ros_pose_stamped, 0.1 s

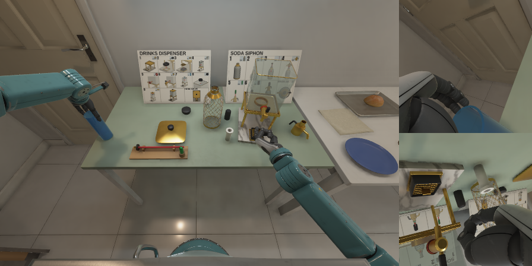R 530 -279 946, 88 -43 19, 47 71 -53, 0, tips 33 78 94, 29 110 121, 5 40 64. L 630 481 913, 0 0 -100, -50 -87 0, 76, tips 15 -1 125, 21 -92 125, 4 -92 125. Base. Head 0 50. Camera 141 0 1370, 64 0 -77, 0 -100 0
right_pose: {position: {x: 0.5296, y: -0.2789, z: 0.9463}, orientation: {x: -0.035, y: 0.634, z: -0.380, w: 0.673}}
right_gripper: {position: 0.0000}
right_thumb: {thumb_x: 0.0329, thumb_y: 0.0782, thumb_z: 0.0942}
right_index: {index_x: 0.0286, index_y: 0.1097, index_z: 0.1211}
right_middle: {middle_x: 0.0051, middle_y: 0.0398, middle_z: 0.0640}
left_pose: {position: {x: 0.6297, y: 0.4814, z: 0.9132}, orientation: {x: -0.966, y: 0.257, z: 0.001, w: 0.002}}
left_gripper: {position: 0.0757}
left_thumb: {thumb_x: 0.0149, thumb_y: -0.0010, thumb_z: 0.1247}
left_index: {index_x: 0.0213, index_y: -0.0917, index_z: 0.1254}
left_middle: {middle_x: 0.0036, middle_y: -0.0915, middle_z: 0.1250}
base: {forward: 0.0000, left: 0.0000, turn_left: 0.000}
head: {pan: 0.000, tilt: 0.874}

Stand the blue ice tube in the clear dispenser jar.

right_pose: {position: {x: 0.5296, y: -0.2788, z: 0.9461}, orientation: {x: -0.035, y: 0.634, z: -0.380, w: 0.672}}
right_thumb: {thumb_x: 0.0329, thumb_y: 0.0781, thumb_z: 0.0941}
right_index: {index_x: 0.0289, index_y: 0.1099, index_z: 0.1210}
right_middle: {middle_x: 0.0050, middle_y: 0.0399, middle_z: 0.0639}
left_pose: {position: {x: 0.6296, y: 0.4813, z: 0.9113}, orientation: {x: -0.966, y: 0.257, z: 0.000, w: -0.002}}
left_gripper: {position: 0.0709}
left_thumb: {thumb_x: 0.0149, thumb_y: -0.0030, thumb_z: 0.1247}
left_index: {index_x: 0.0214, index_y: -0.0877, index_z: 0.1254}
left_middle: {middle_x: 0.0046, middle_y: -0.0875, middle_z: 0.1250}
